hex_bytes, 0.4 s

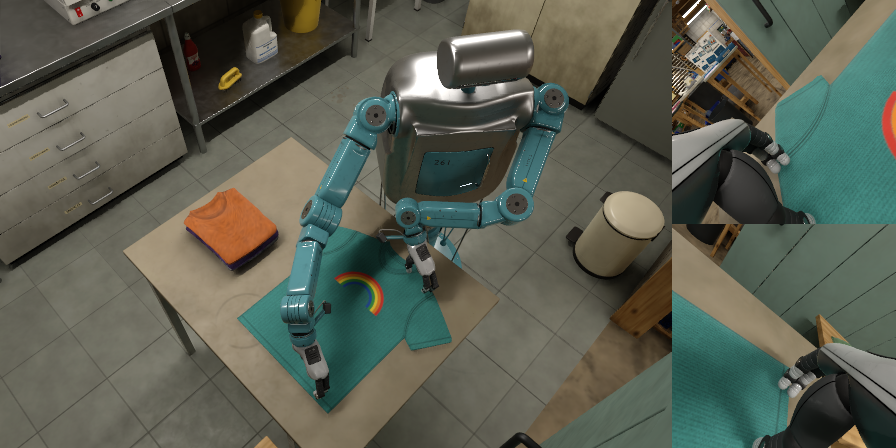R -23 1354 466, -9 99 -5, 43 0 -90, 60, tips 15 10 125, 21 84 126, 4 85 125. L 270 1353 759, 0 100 0, -57 0 82, 60, tips 15 -10 125, 21 -84 126, 4 -85 125. Base. Camera 1381, 2 82 57, 100 -2 0

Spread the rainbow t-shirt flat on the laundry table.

7FA7FC84E8008008006078008008008008008008008008008007FC83A800800800605800800800800800800800800800800800800
